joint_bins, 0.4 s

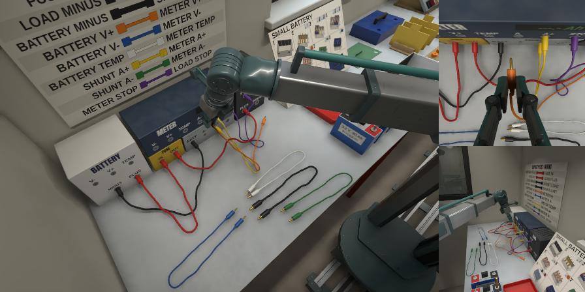R joints 49 97 146 146 -13 -81 38, 542 -647 196, 2 -36 -93, -100 -5 0, 11. Torso joints 680. Base. Camera 789 -234 700, -33 -51 -80, -79 61 -6

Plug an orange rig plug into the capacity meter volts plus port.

118 121 154 154 124 131 144 0 128 128 128 128
